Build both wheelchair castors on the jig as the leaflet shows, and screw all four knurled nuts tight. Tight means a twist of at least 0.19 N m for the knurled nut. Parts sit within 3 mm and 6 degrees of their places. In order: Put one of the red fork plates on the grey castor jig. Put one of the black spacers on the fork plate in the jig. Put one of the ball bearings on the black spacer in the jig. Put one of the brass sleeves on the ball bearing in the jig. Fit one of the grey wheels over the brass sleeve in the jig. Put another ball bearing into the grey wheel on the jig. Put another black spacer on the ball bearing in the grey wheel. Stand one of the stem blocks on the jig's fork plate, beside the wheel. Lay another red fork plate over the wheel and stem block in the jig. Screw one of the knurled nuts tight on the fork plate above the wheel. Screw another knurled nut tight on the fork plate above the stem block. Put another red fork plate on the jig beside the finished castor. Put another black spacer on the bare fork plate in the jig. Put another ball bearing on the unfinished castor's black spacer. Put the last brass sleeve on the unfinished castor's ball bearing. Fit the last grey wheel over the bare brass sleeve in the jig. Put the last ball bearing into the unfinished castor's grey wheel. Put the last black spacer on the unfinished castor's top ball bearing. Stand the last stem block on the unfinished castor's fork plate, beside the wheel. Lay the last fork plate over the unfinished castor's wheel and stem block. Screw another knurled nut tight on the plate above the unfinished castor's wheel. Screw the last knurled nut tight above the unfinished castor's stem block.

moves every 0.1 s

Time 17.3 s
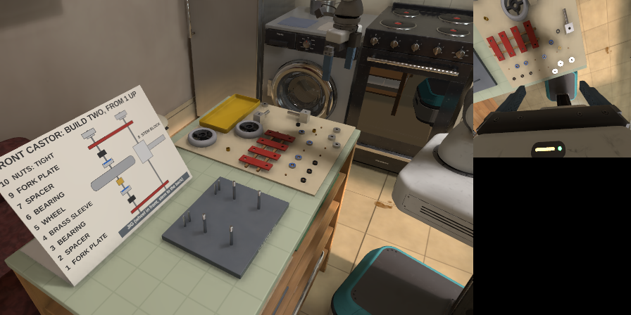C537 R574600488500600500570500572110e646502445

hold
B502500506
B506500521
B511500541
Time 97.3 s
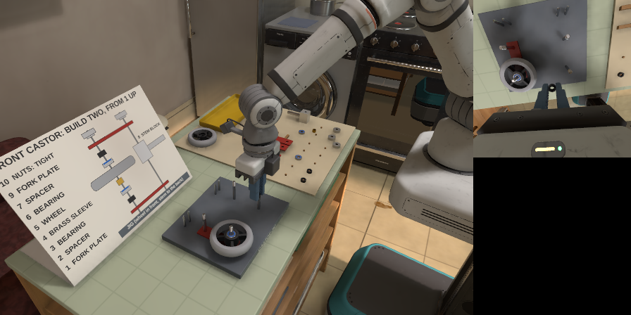C537 R511638396501600501555499583014e585529420

R468507463499495501500
R473508469
R480508478500499500500
R487506486
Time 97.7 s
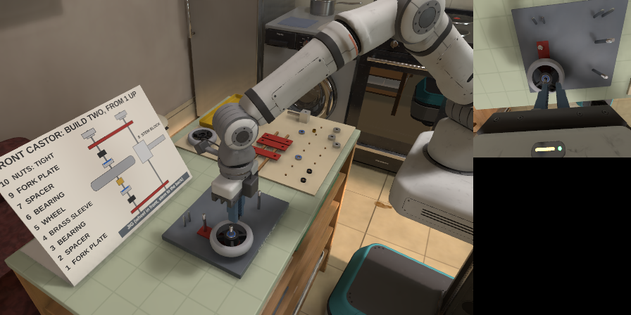C537 R500641383501600501551499586014e577540413

R494503493
hold
hold
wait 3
R500500500
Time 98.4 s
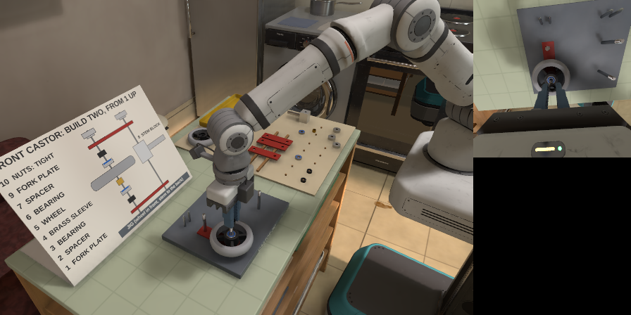C537 R499642381501600501551499586014e576542412

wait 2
R499501500
R498503499
R498504499
R499505499
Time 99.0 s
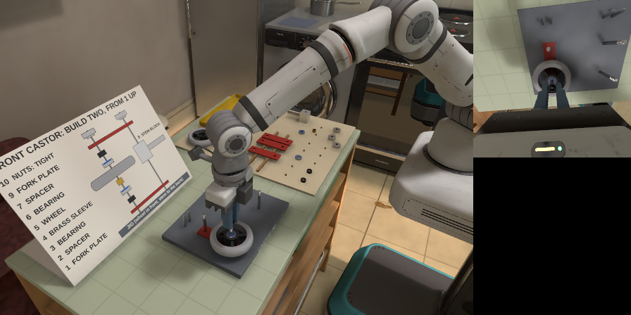C537 R498643381501600501551499586014e575543412

R500506500
R500507500
R501507500
R500507500
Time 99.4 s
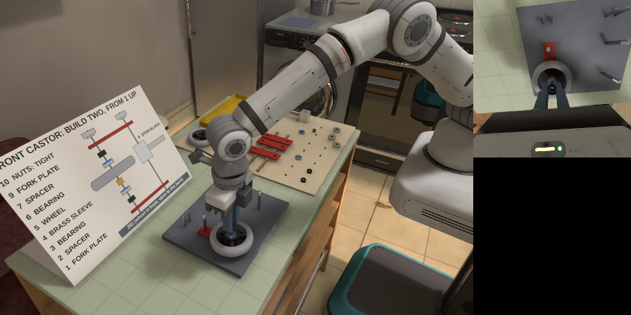C537 R498645381500600501551499586014e575544411

R500506500
R500505500
R500505500
R500506500
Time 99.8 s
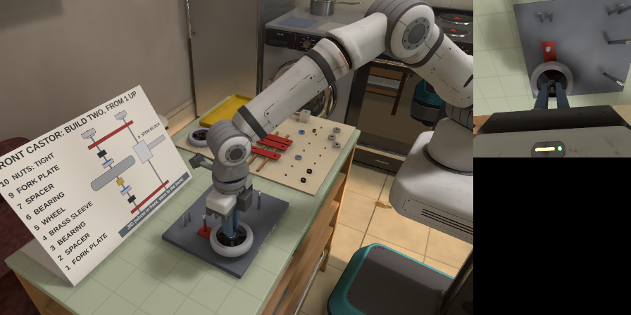C537 R498648381501600501551499586014e574546411

R500506500
R500506500
R500505500
hold
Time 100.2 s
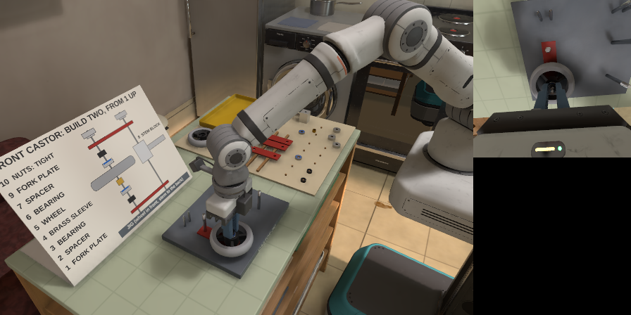C537 R498650381501600501551499586014e573547411

hold
hold
R500500500500500500514
hold
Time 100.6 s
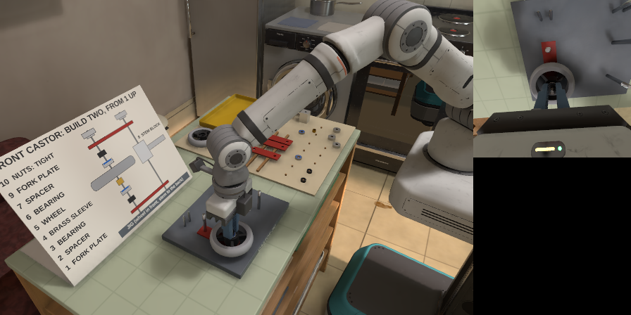C537 R498650381500600500551499586015e573547411

hold
hold
hold
hold
R501491500
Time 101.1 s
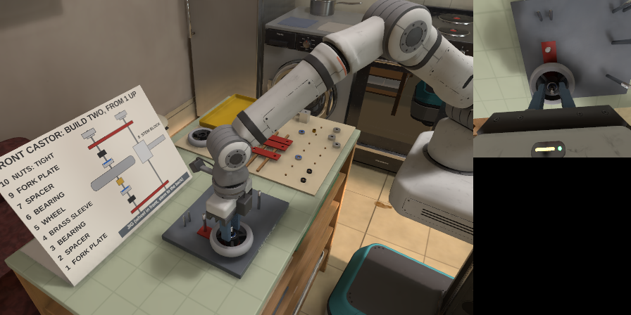C537 R498650381501600501551499586028e573547411

R501477499
R506469510
R514474530
R521485547
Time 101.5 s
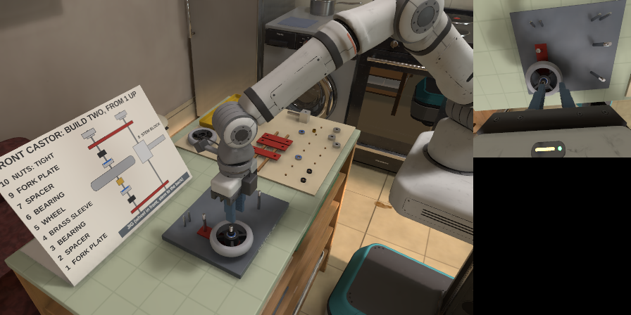C537 R502640389500600500551500586028e578539414

R524493552
R523498552
R522499553
R522500553
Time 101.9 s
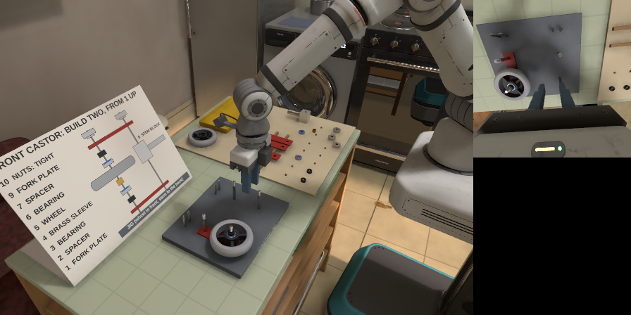C537 R510639410500600500551500586028e584529426

R522501552
R523502550
R524501549
R525501549500500500516
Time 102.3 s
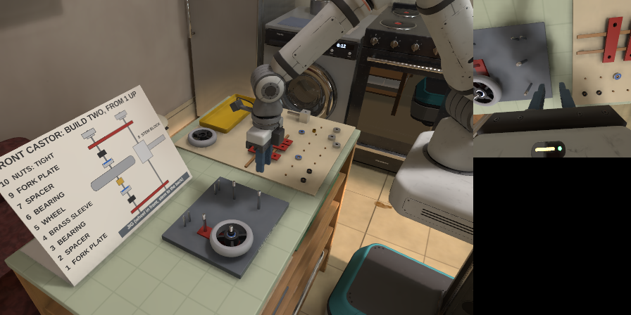C537 R520640431500600500551500586028e590522436

R525501550
R525502551
R525501552
R524501551
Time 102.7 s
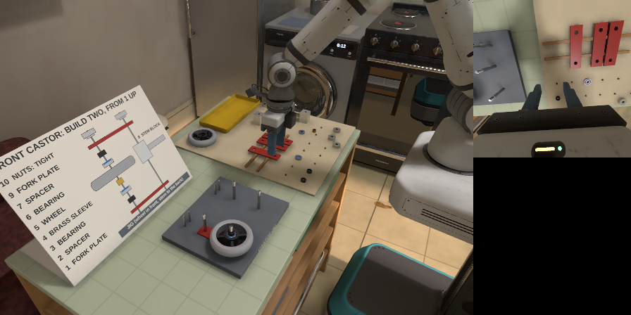C537 R530640452500600499551500586044e596518445

R524502550
R523503549
R522503549
R523502549
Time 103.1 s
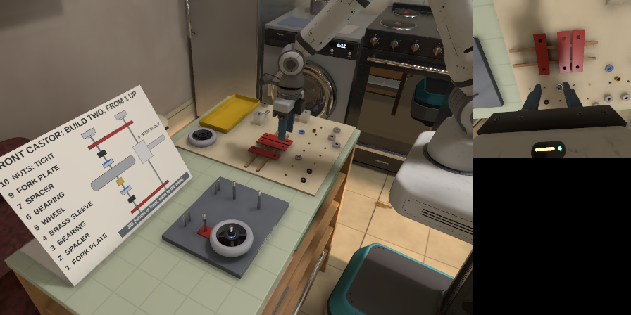C537 R539642472500600499551501586044e601516454

R525501549
R526500550
R526499550
R525499550
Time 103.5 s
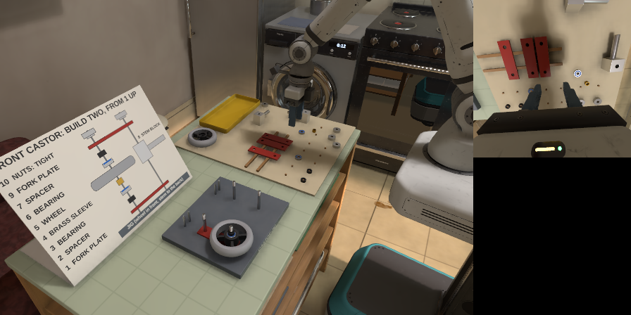C537 R549642492500600499551501586044e605515463

R523500550
R521501551
R521503551
R520505548
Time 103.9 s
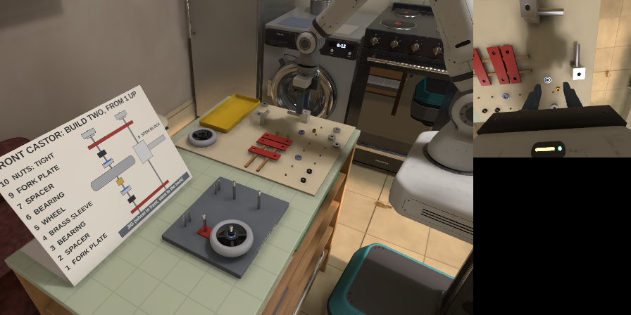C537 R558642513500600499551501586044e609516473

R519508542
R514509533
R510509522
R506507513
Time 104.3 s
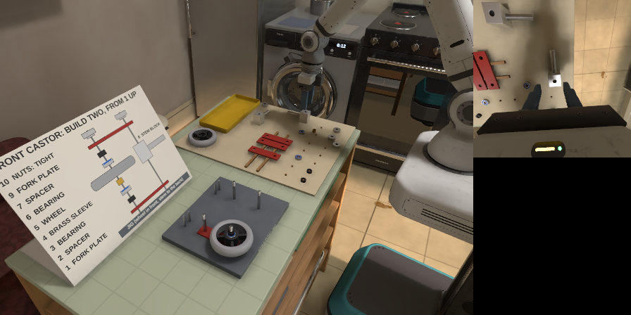C537 R563646525500600500551500586044e609519481

hold
hold
hold
hold
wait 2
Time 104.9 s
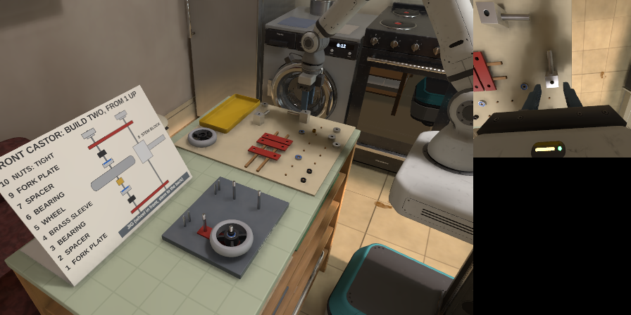C537 R563647526500600500551500586044e609520482

hold
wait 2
R500504500
R499511500
R499517501
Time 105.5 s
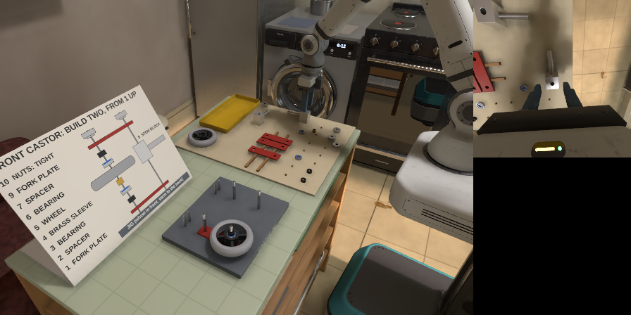C537 R563649526500600500551500586044e608521483

R499519501
R500517500
R500514500
R500509500500500500474
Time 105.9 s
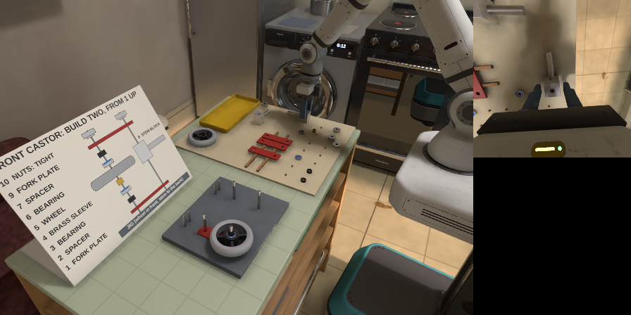C537 R563656526500600500551500586044e605524486

R500504500
hold
hold
hold
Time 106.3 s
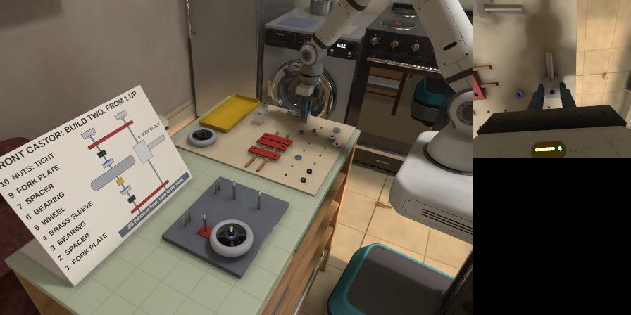C537 R563657526500600500551500586029e605525487

hold
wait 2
R500488500
R499475499
R497459495
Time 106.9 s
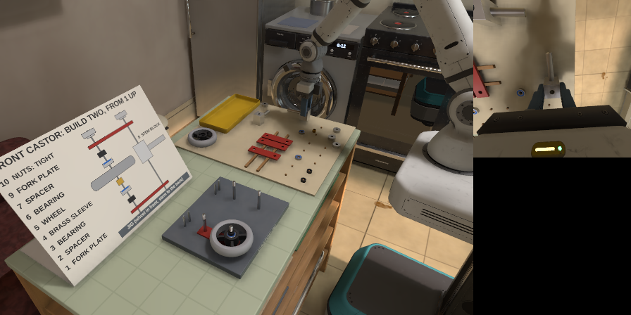C537 R563652526500600500551500586029e607522485

R495453489
R488457477
R482468466
R476483458
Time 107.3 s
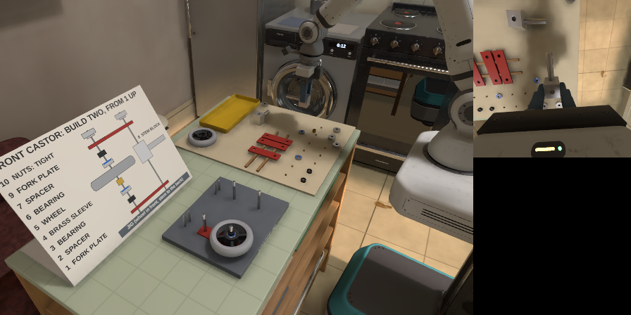C537 R559636518500600500551500586029e612515474

R474493456
R472499454
R471499453
R471498453
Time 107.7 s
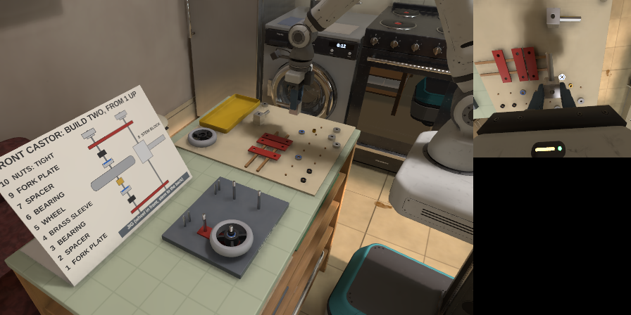C537 R547634499501600500551499586029e609514465

R471497454
R471498455
R471500455
R471501454
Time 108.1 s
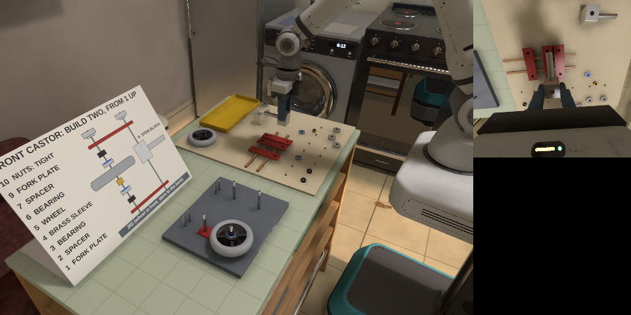C537 R536633480501600500551499586029e603515458

R471501453
R472500452
R472499452
R470499452
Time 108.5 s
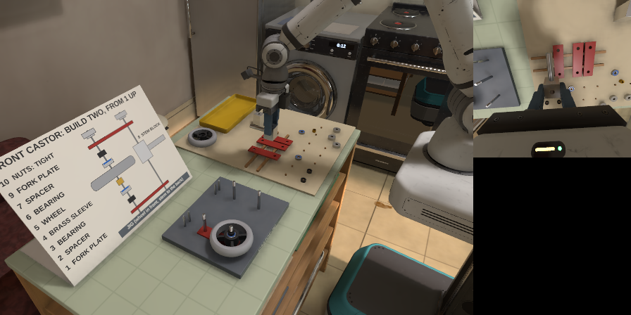C537 R524634461500600500551499586029e597518450

R469500452
R469501453
R471501452
R472500452
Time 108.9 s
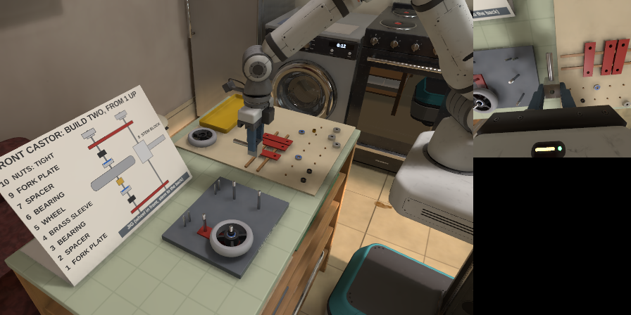C537 R512634441501600500551499586029e589523441

R473499452
R473498452
R473498452
R472497453
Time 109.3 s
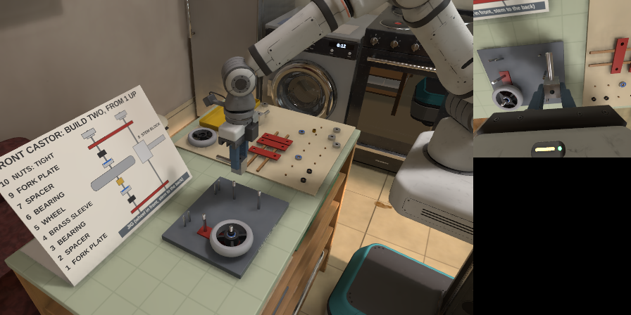C537 R501634421501600500551499586029e582530432

R471497454
R472499454
R473502454
R476505458
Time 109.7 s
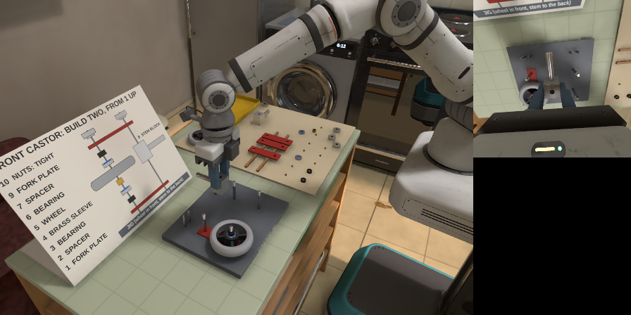C537 R490633402501600500551499586029e574541423

R479507465
R485508476
R491508485
R496505493
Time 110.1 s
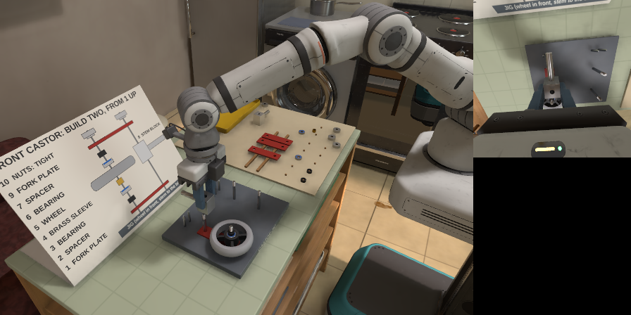C537 R483637391501600500551500586029e568551417

hold
hold
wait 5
R500500500
R498501500
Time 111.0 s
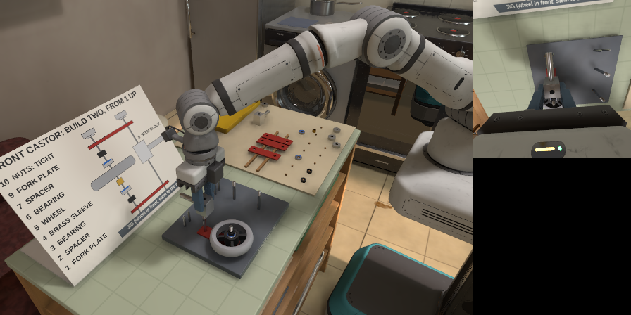C537 R483637390500600500551500586029e568552416

R497502500
R498503500
R499504500
R500504500
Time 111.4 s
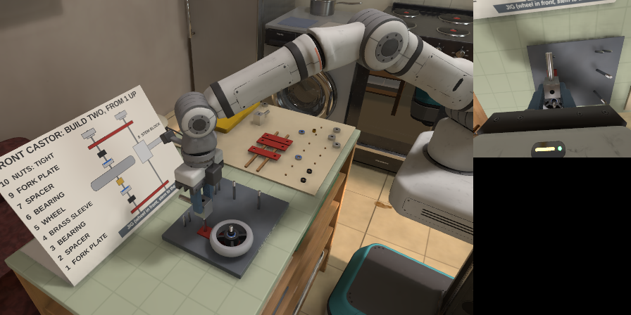C537 R482639390500600500551500586029e567553416

R500504500
R500504500
hold
R500501500
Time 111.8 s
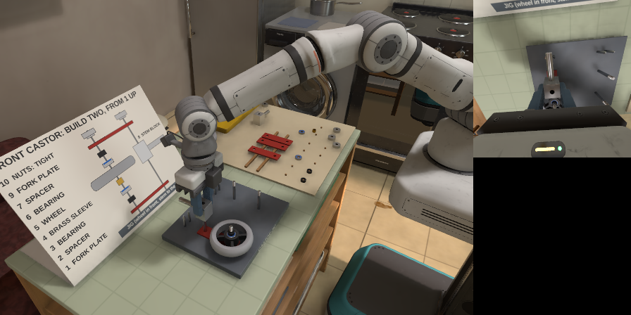C537 R482641390500600500551500586029e567554416

hold
hold
R501504500
R501513500
R500521500
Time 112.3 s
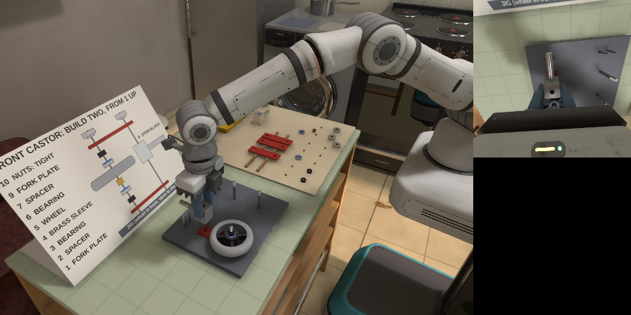C537 R482644391500600500551500586029e567555416

R500524500
R500524500
R501518500
R501512500
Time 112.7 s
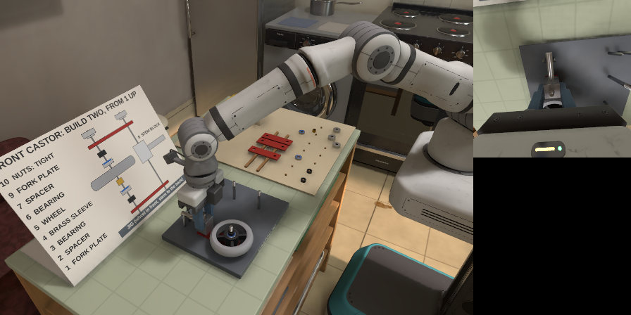C537 R482653390500600500551500586029e565559416

hold
R500500500
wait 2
R500500500500500500515
R500500500500500500513
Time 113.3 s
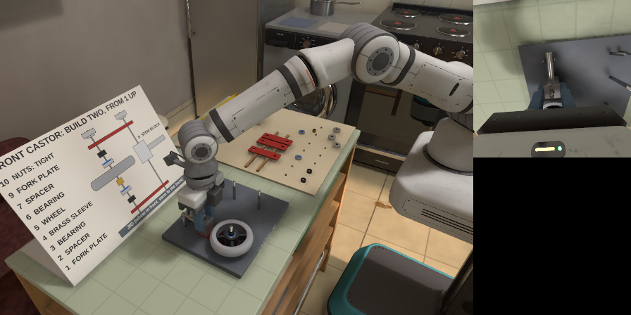C537 R482653390500600500551500586029e564559415

hold
hold
hold
hold
R500491500
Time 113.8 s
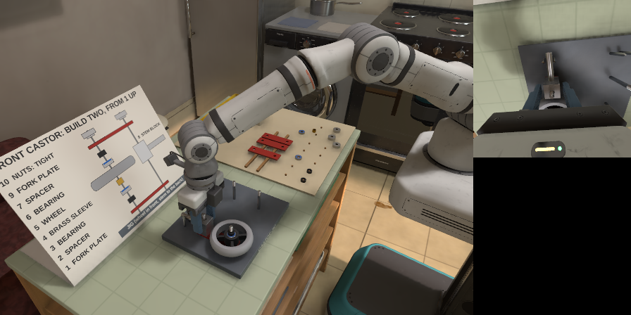C537 R482654390500600500551500586042e564559415

R499475500
R503465508500496500500
R510465521500488500500
R518476536500482500500
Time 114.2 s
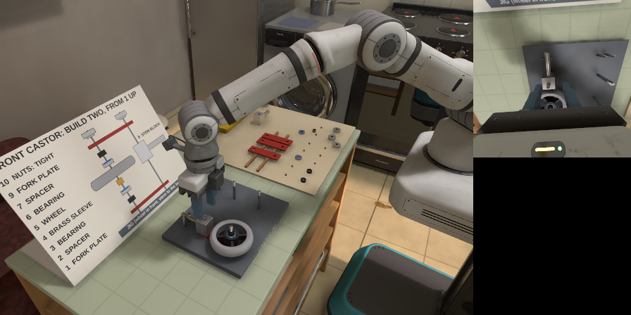C537 R484642394500600500545500589042e568552418

R524487545500479500500
R528497550501477500500
R527500552501476500500
R527500552500475499500
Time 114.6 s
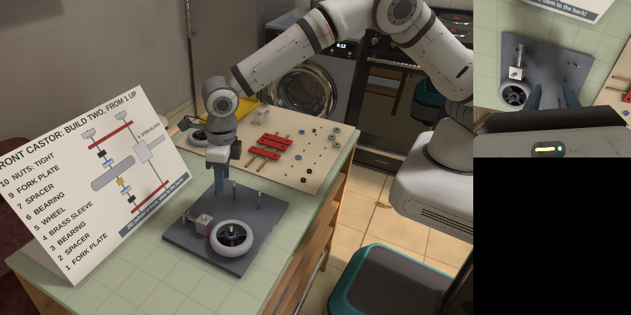C537 R494639414499600500514500599042e575538428

R528501552500475499500
R529502551501475499500
R529504551501475500500
R527505551500475500540
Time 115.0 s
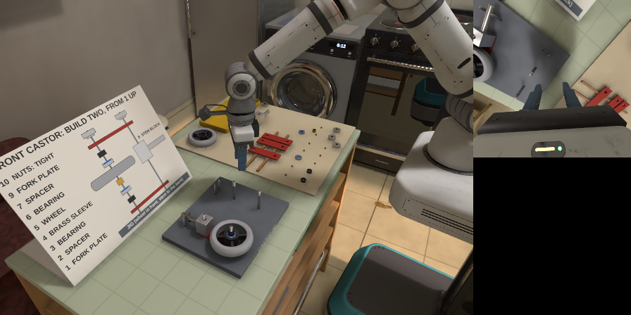C537 R505640435500600500479500598042e582529438

R525505552500475500540
R524505551501475500540
R526507550501475500540
R528507549501475499540
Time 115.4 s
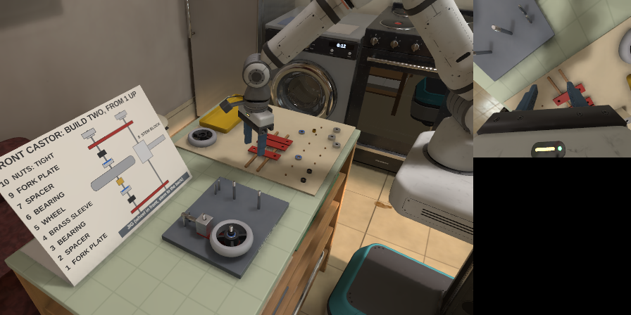C537 R515643456499600500447499584063e587525448

R528507550500475499540
R526507550500474500537
R527508551500475500500
R526510548501479500500
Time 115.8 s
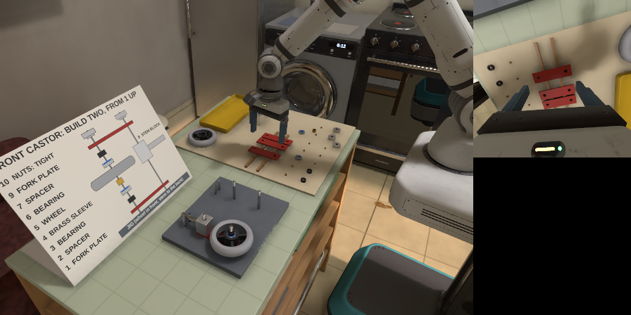C537 R526646477499600500420500560099e591523459

R524511543501487500500
R519511534501493500500
R512509523
R506506512
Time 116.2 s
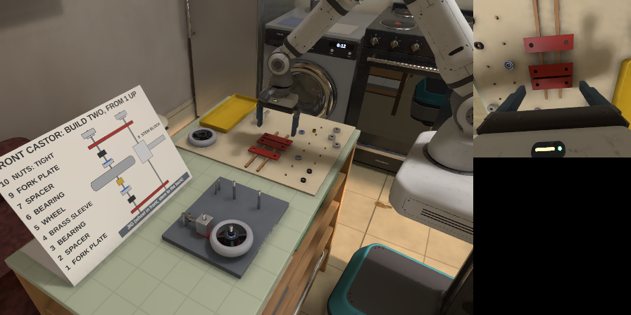C537 R533650491499600500413499549109e593524466

R502502505
hold
hold
hold
hold
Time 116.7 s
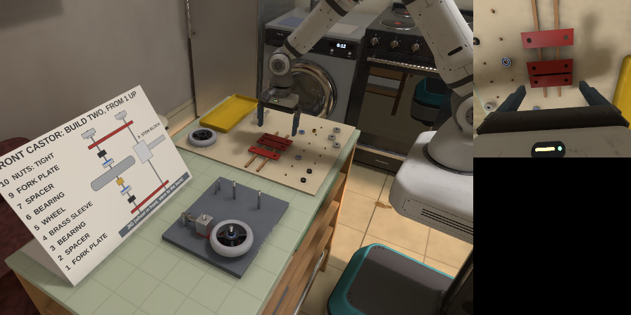C537 R534651492499600500413499549109e593524467

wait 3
R501505499
R502516499500501500500
R502523499
R501522500
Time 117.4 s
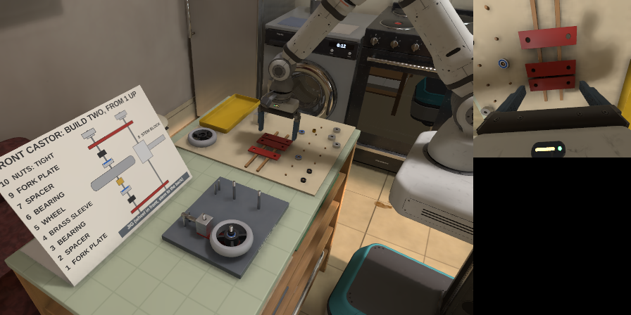C537 R534656492500600500414499550109e590527468

R500514500500500500483
hold
R500501500
hold
